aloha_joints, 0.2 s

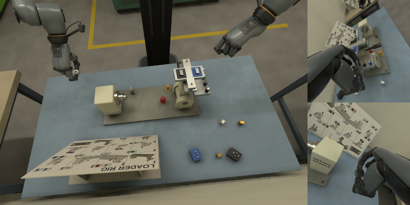R joints -34 100 20 112 -108 42 -140, 476 -401 221, 0 0 -100, 98 -20 0, 10, tips 17 28 107, 25 63 108, 6 45 64, -13 42 57. L joints 27 71 -17 121 96 -73 -24, 508 212 289, 0 1 -100, -37 93 1, 10, tips 17 -28 107, 25 -63 109, 6 -45 63, -14 -43 56. Torso joints 685. Base. Camera 881 -76 752, -40 -1 -92, 10 99 -5
[0.470, 1.233, -0.290, 2.111, 1.668, -1.272, -0.413, 0.10, 0.017, -0.028, 0.107, 0.025, -0.063, 0.109, 0.006, -0.045, 0.063, -0.014, -0.043, 0.056, -0.588, 1.744, 0.342, 1.950, -1.891, 0.740, -2.439, 0.10, 0.017, 0.028, 0.107, 0.025, 0.063, 0.108, 0.006, 0.045, 0.064, -0.013, 0.042, 0.057, 0.685, 0.000, 0.000, 0.000]

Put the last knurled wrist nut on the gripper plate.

[0.628, 1.130, -0.399, 2.023, 1.613, -1.302, -0.377, 0.00, 0.018, -0.031, 0.106, 0.024, -0.057, 0.106, 0.006, -0.045, 0.063, -0.013, -0.043, 0.056, -0.578, 1.732, 0.415, 1.997, -1.848, 0.807, -2.490, 0.00, 0.018, 0.032, 0.106, 0.025, 0.058, 0.106, 0.006, 0.045, 0.064, -0.013, 0.041, 0.057, 0.685, 0.000, 0.000, 0.000]
